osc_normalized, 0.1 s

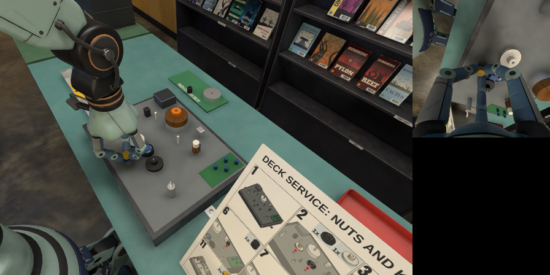R 234 45 887, 1 -1 -100, 100 -8 1, 13, tips 0 -15 146, 12 7 145, -13 8 145. Base. Camera 138 -286 1295, 49 45 -75, 72 -69 6

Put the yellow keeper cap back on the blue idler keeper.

[-0.001, 0.000, -0.005, 0.000, 0.000, 0.000, 1.00, 0.000, 0.000, 0.000, 0.000, 0.000, 0.000, 0.000, 0.000, 0.000, 0.000, 0.000, 0.000]
